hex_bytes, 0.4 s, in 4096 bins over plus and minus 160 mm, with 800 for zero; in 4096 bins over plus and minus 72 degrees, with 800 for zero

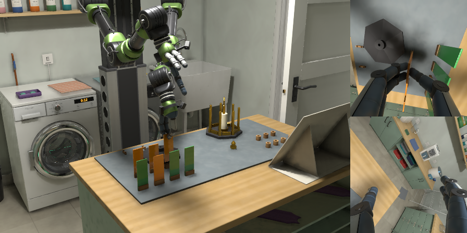R 18 279 1196, 40 59 -70, -7 -74 -67, 126, tips 0 -75 146, 12 74 147, -12 74 147. L -38 566 1424, -5 100 8, 56 10 -83, 0, tips 0 8 144, 12 -7 146, -12 -8 146. Base. Camera 1573, -1 32 95, 100 2 0

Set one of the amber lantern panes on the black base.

80080080080080080000080080080080080080080080080091C8037CB8027FF7DCFF5800800800800800800800800800800800800
